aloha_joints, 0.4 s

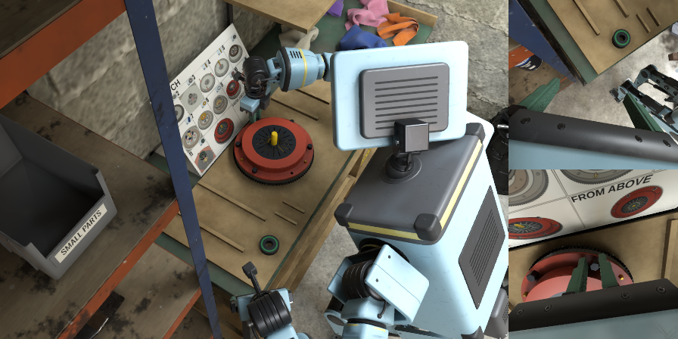R joints 129 18 -89 63 -86 95 -136, 643 -132 71, 0 0 -100, 1 -100 0, 21. L joints 149 115 -79 138 119 -93 -16, 289 398 154, 33 -35 -88, -72 -70 0, 110. Torso joints 303. Base. Camera 89 724 1237, 31 -48 -82, -84 -55 0
[2.597, 2.005, -1.374, 2.413, 2.071, -1.619, -0.274, 1.00, 2.259, 0.317, -1.549, 1.095, -1.509, 1.658, -2.372, 0.19, 0.303, 0.000, 0.000, 0.000]

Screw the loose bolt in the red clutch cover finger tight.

[2.597, 2.005, -1.374, 2.413, 2.072, -1.619, -0.274, 1.00, 2.259, 0.317, -1.550, 1.092, -1.509, 1.658, -2.373, 0.00, 0.303, 0.000, 0.000, 0.000]
